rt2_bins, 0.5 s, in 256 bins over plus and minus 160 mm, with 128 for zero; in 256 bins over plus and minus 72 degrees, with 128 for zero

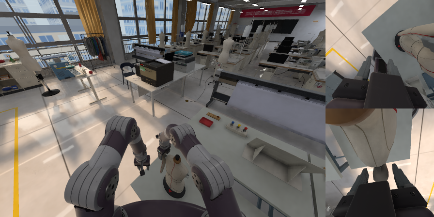R 474 5 376, 1 0 -100, -74 68 0, 70. L 366 141 395, 0 0 -100, 4 -100 0, 47. Base. Camera 30 3 1176, 79 2 -62, 3 -100 0

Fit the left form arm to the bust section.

0 131 122 186 128 128 129 64 128 128 128 128 128 128 127 128 128 128
